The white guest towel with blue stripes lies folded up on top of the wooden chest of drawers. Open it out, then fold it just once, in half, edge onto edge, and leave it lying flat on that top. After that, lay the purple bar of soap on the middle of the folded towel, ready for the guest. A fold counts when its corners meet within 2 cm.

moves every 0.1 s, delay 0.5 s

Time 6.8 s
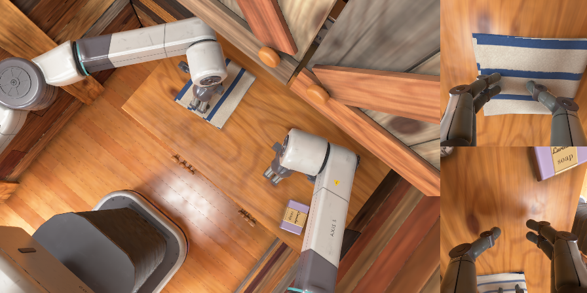C582 R537731272500600500436500423042t500470646i512529647m488529647e517652181 L492743319499600500559500581042t500530645i512471646m488471646e398682308

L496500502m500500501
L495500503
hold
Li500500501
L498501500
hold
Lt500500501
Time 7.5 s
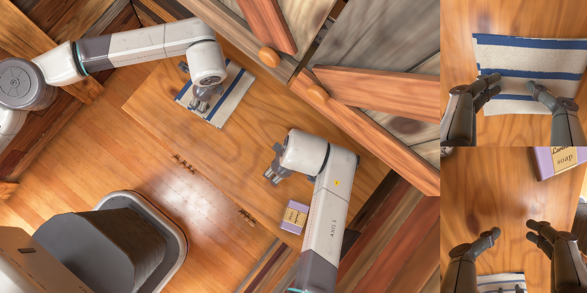C582 R537731272500600500436500423042t500470646i512529647m488529647e517652181 L491743320499600500559500581042t500530645i512471646m488471646e397682309

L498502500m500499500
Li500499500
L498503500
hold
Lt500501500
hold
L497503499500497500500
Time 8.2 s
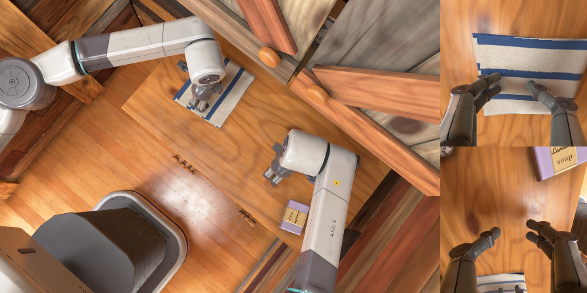C582 R537731272500600500436500423042t500470646i512529647m488529647e517652181 L491743320500600500559500581041t500530646i512471647m488471647e397682309

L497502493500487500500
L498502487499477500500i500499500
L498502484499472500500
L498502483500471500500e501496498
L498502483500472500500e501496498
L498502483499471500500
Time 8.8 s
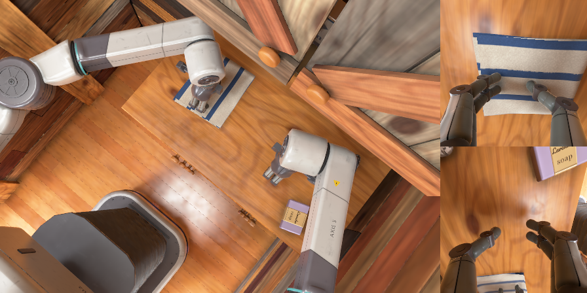C582 R537731272500600500436500423042t500470646i512529647m488529647e517653181 L491743319500600500552500586042t500530646i512472646m488471646e397682309

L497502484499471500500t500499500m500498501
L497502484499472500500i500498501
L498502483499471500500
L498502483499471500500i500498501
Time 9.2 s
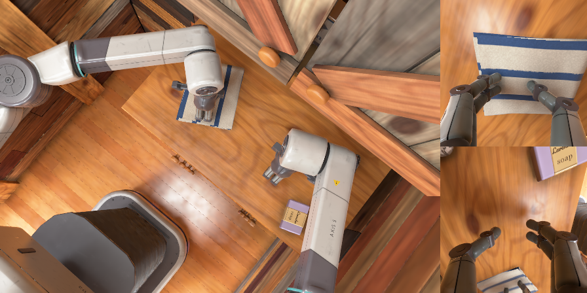C582 R537731272500600500436500423042t500470646i512529647m488529647e517652181 L491743312501600500513500599042t500531646i512472646m488472646e396679309

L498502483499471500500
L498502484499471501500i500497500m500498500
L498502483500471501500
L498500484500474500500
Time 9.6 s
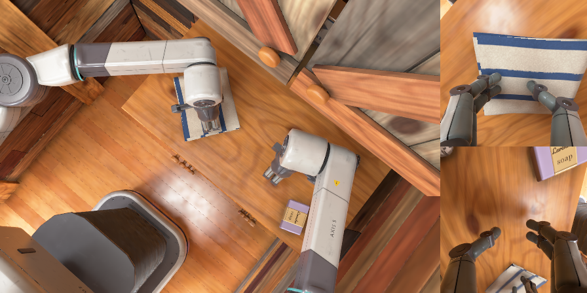C582 R537731272500600500436500423042t500470646i512529647m488529647e517652181 L490743306501600500470501595042t500530646i512472646m488471647e395678309

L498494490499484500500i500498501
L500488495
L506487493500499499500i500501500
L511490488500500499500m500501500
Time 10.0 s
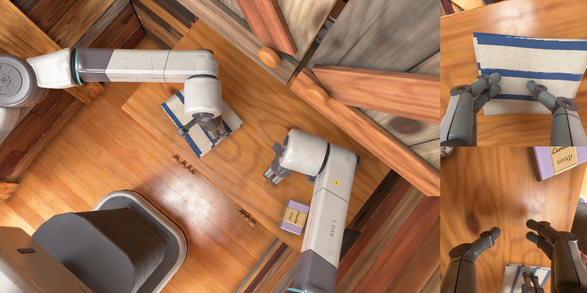C582 R537731272500600500436500423042t500470646i512529647m488529647e517652181 L490743299500600500433500574042t500530646i512471646m488471647e396677309

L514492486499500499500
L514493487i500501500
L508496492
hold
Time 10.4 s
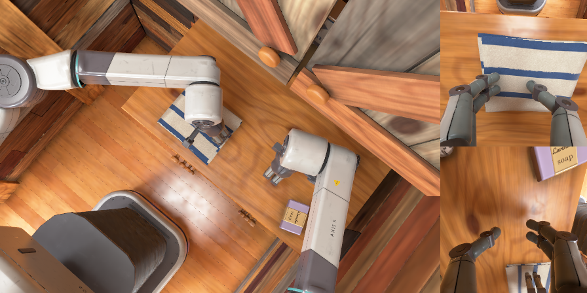C582 R537731272500600500436500423042t500470646i512529647m488529647e517652181 L491739296501600500423501564043t500530646i512469647m488470647e397675307

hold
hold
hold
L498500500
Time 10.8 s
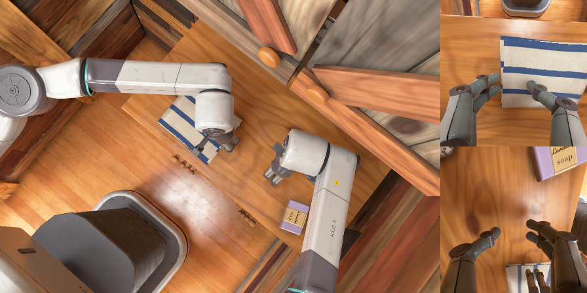C582 R537731272500600500436500423042t500470646i512529647m488529647e517652181 L497737291501600499423502564042t500530646i512470647m488471647e402675303

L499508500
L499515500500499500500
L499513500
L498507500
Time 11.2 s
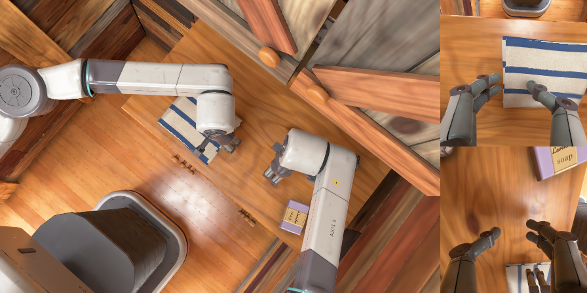C582 R537731272500600500436500423042t500470646i512529647m488529647e517652181 L497737291502600499423502564042t500530646i512471647m488471647e402675303

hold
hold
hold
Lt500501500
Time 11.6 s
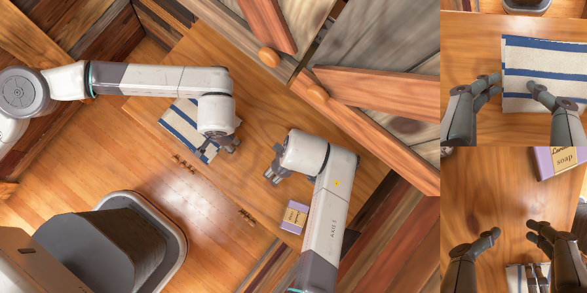C582 R537731272500600500436500423042t500470646i512529647m488529647e517652181 L497742291501600499423502564042t500530646i512471647m488471647e403678303

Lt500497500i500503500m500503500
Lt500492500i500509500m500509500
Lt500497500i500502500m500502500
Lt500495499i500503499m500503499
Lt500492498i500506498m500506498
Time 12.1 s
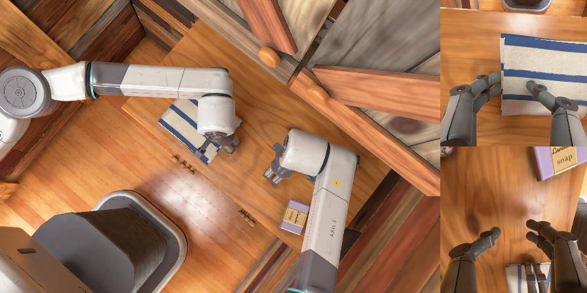C582 R537731272500600500436500423042t500470646i512529647m488529647e517652181 L497743291501600499423502564042t500530645i512471647m488471647e403678303

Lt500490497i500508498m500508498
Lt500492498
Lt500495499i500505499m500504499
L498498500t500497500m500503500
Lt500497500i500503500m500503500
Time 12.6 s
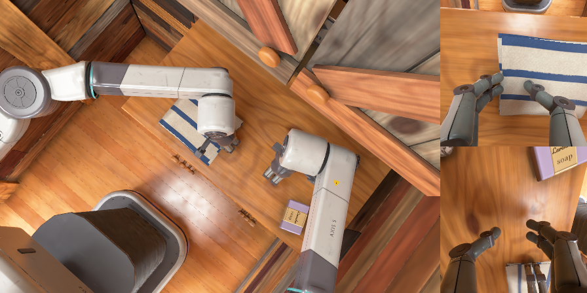C582 R537731272500600500436500423042t500470646i512529647m488529647e517652181 L497743291501600499423502564032t500525645i512476646m488476646e403678303

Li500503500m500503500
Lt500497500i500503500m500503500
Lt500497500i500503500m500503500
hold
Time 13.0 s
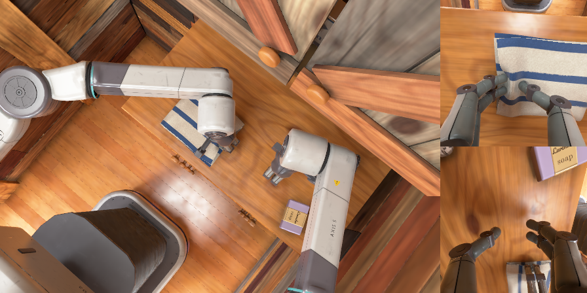C582 R537731272500600500436500423042t500470646i512529647m488529647e517652181 L497743291501600499423502564016t500516643i512483645m488483645e403678303

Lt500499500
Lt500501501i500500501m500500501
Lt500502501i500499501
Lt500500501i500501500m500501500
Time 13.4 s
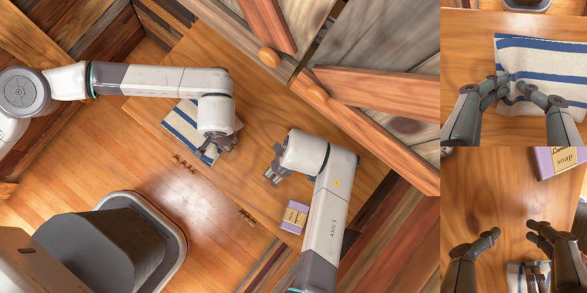C582 R537731272500600500436500423042t500470646i512529647m488529647e517652181 L497743291501600499423502564009t500512643i512487645m488486645e403678303

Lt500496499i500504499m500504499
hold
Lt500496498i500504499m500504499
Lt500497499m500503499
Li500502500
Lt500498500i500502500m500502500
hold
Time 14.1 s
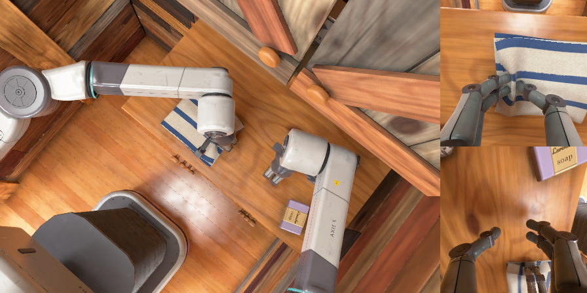C582 R537731272500600500436500423042t500470646i512529647m488529647e517652181 L497743291501600499423502564003t500510643i512490645m488489645e403678303

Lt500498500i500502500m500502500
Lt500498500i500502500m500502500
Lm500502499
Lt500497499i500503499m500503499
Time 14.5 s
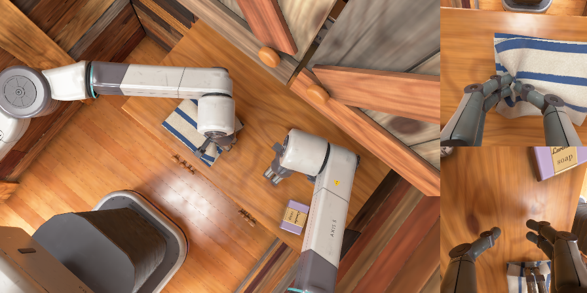C582 R537731272500600500436500423042t500470646i512529647m488529647e517652181 L497743291501600499423502564000t500507642i512492645m488492644e403678303

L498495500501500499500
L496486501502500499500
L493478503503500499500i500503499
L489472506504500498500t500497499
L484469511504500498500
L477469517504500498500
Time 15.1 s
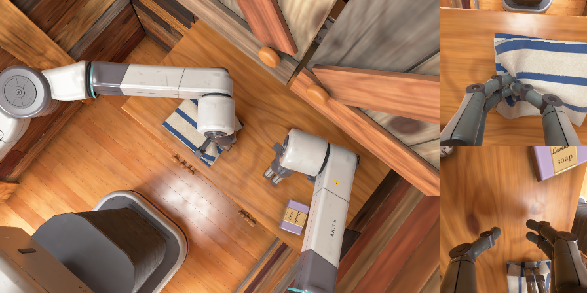C582 R537731272500600500436500423042t500470646i512529647m488529647e517652181 L497742291502600499423502564000t500506643i512493645m488493645e402677304

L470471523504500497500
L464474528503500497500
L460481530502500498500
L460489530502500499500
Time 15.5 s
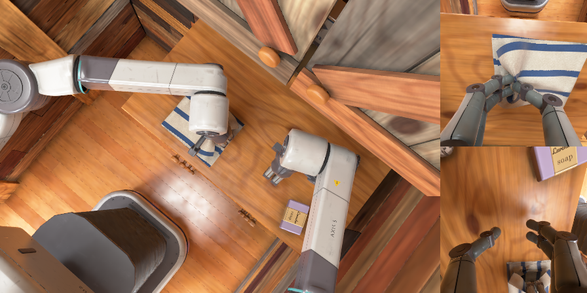C582 R537731272500600500436500423042t500470646i512529647m488529647e517652181 L493731294504600505423500564000t500506643i512493645m488493645e397671306

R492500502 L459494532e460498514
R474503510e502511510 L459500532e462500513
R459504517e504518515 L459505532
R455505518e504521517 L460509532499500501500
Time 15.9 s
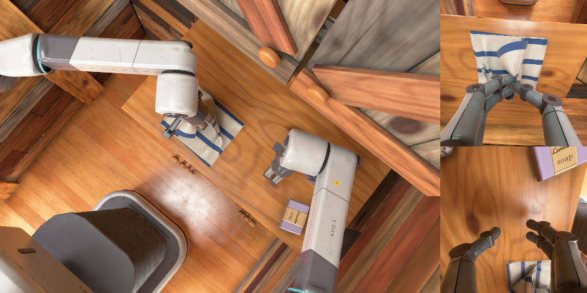C582 R537731272500600500436500423042t500470646i512529647m488529647e517652181 L479721306509599509423501564000t500506643i512493645m488493645e381665314

R454505518e500517520 L461514531498500502500
R454506518e495511523 L462519530497499503500
R456506518e490503524 L466522526496500503500
R459508517 L471525523496500504500
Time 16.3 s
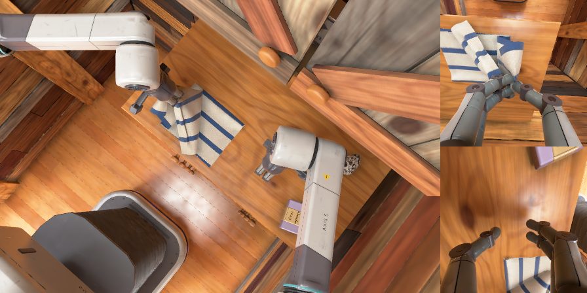C582 R527732276500600500436500423042t500470646i512529647m488529647e518656184 L462721320509599511423500564000t500506643i512493645m488493645e362665320

R464508516 L478526518496500504500
R474512513 L486525511496500504500
R485514509 L492519506497500503500
R494512504 L497509501
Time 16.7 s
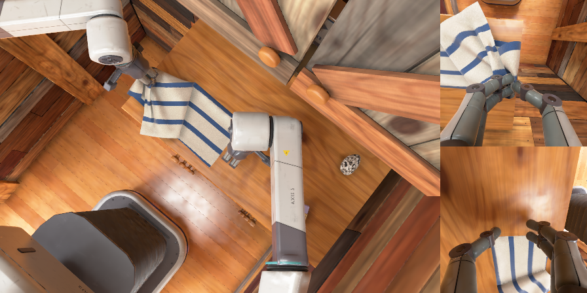C582 R508736285500600499436500424042t500470646i512529647m488529647e516660192 L446730333506600506423501564000t500506643i512493645m488493645e348670323

R498508500
hold
hold
hold
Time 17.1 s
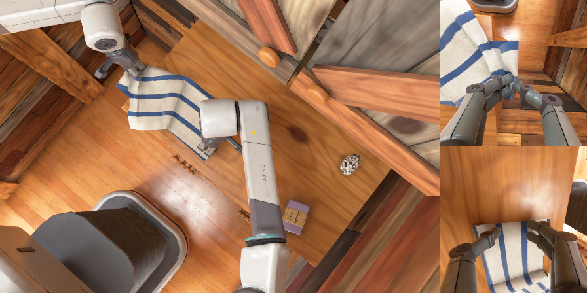C582 R496741291500600499436499423042t500470646i512529647m488529647e513661201 L439741339501600500423501564000t500506643i512493645m488493645e345676324

hold
hold
L501498499
Ri500501501 L502498499
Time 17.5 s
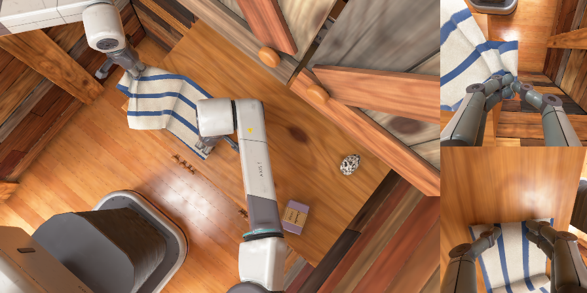C582 R496743292500600500436500424041t500470646i512528646m488528646e512662201 L439741339501600500423500564000t500506643i512493645m488493645e345676324

hold
hold
Rm500501501
Ri500502501
R502502501 L502498501
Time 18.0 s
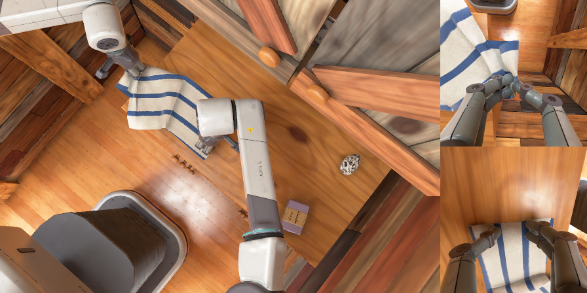C582 R496743292500600500436500424041t500470646i512528646m488529646e512662201 L439741339500600500423500564000t500506643i512493645m488493645e346676325

R508502508 L508499508
R513501514m500501500 L513500515
R515501517 L515500517
R513500514t500499500 L512499513
R507500506i500499500m500499500 L506498506
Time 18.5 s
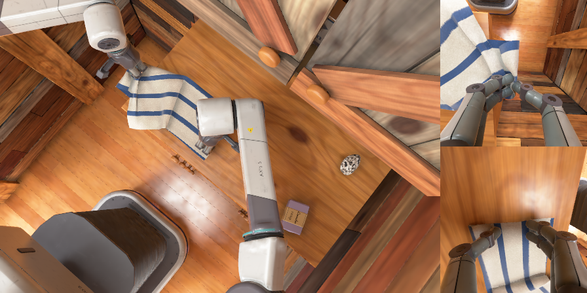C582 R496743292500600499436499423042t500470646i512529647m488529647e512663202 L440741340500600500423500564000t500506643i512493645m488493645e346676325

hold
Ri500498500
hold
Ri500499500
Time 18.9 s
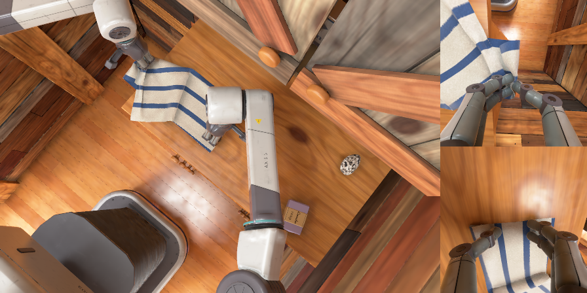C582 R501743299499600499436499424043t500471645i512531647m488530647e510666207 L445742347500600500423500564000t500506643i512493645m488493645e353677324

Rm500499499
L499499499t500502500i500499500m500499500
L498499500500501500500t500513502i500489501m500488502
Ri500499500 L496497502t500522502i500480501m500480502
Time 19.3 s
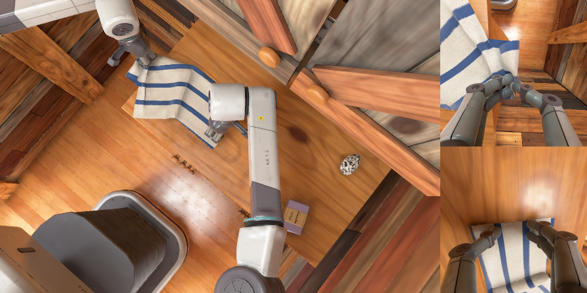C582 R502743299500600499436499424042t500470645i512529647m488529647e510666207 L446741347500600500423500564000t500506643i512493645m488493645e354677324

L495494503t500521502i500480501m500480501
Rm500501501 L495488501500503500500
L494482498500507500500
R501500498 L493476490500511500500m500497500
L492474481500514500500t500501500
L494482483500510500500
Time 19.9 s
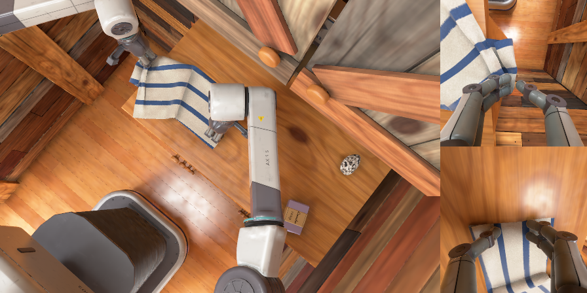C582 R502743299500600499436499424042t500470645i512529647m488528646e510666207 L444741348500600500423500564023t500521645i512481646m488481646e352677324

L498492493500504500500
L500498498500501501500
Rm500501500
hold
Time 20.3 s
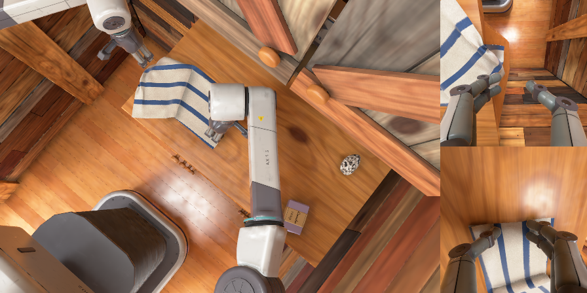C582 R502743300500600499436499424042t500470645i512529647m488529647e510666207 L442733346501600500432501574041t500530645i512471646m488471646e348674324

hold
hold
hold
hold
